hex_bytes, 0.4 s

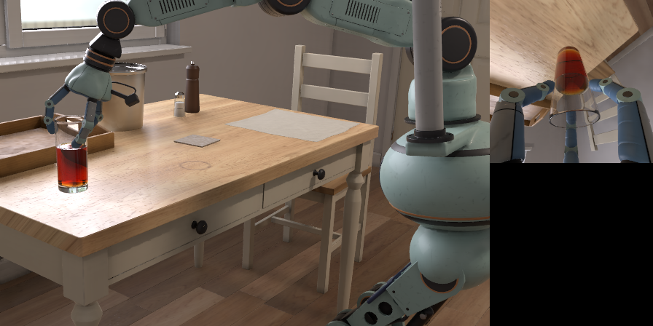R -341 327 1259, -36 93 -8, -42 -24 -87, 58, tips 0 -36 146, 34 19 146, -31 18 146. Camera 478, 1 28 96, 100 -4 0

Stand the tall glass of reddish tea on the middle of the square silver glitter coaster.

79157F7178427C68D9B17800800800800800800800800800
